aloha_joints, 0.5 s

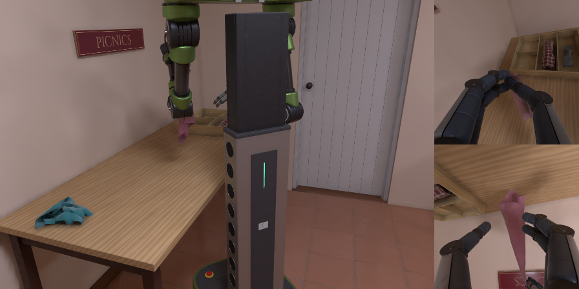R joints -16 -18 135 -25 -64 -91, 486 -112 310, 59 46 -67, -59 81 4, 53, tips 0 -36 146, 12 34 146, -12 34 147. L joints -8 20 125 40 -105 60, 628 58 490, 84 -22 -49, -45 -79 -42, 0, tips 0 5 144, 12 -4 148, -12 0 145. Torso joints 788. Base. Camera -1204 649 726, 86 -38 -34, -41 -91 -3
[-0.146, 0.353, 2.175, 0.696, -1.840, 1.052, 0.00, 0.000, 0.005, 0.144, 0.012, -0.004, 0.148, -0.012, 0.000, 0.145, -0.271, -0.322, 2.360, -0.443, -1.125, -1.596, 0.42, 0.000, -0.036, 0.146, 0.012, 0.034, 0.146, -0.012, 0.034, 0.147, 0.788, 0.000, 0.000, 0.000]

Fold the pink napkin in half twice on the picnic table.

[-0.133, 0.416, 2.141, 0.789, -1.826, 1.404, 0.00, 0.000, -0.006, 0.138, 0.012, 0.009, 0.141, -0.012, 0.007, 0.141, -0.271, -0.322, 2.360, -0.443, -1.125, -1.596, 0.42, 0.000, -0.035, 0.146, 0.012, 0.034, 0.146, -0.012, 0.034, 0.147, 0.788, 0.000, 0.000, 0.000]
